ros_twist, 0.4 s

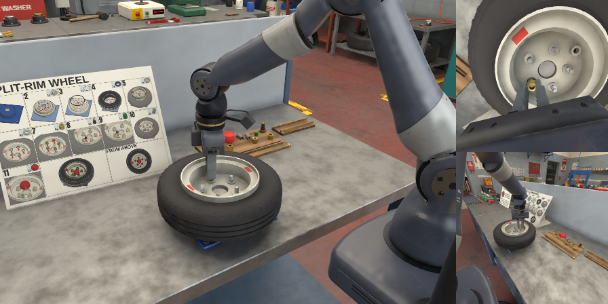R 469 255 91, 0 1 -100, -91 41 0, 16. Base. Camera -202 661 573, 73 -49 -48, -55 -83 2

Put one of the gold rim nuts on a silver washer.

twist: {linear: {x: -0.002, y: 0.001, z: -0.001}, angular: {x: 0.00, y: -0.01, z: -0.80}}
gripper: {position: 0.031}
cmd_vel: {linear: {x: 0.000, y: 0.000}, angular: {z: 0.000}}
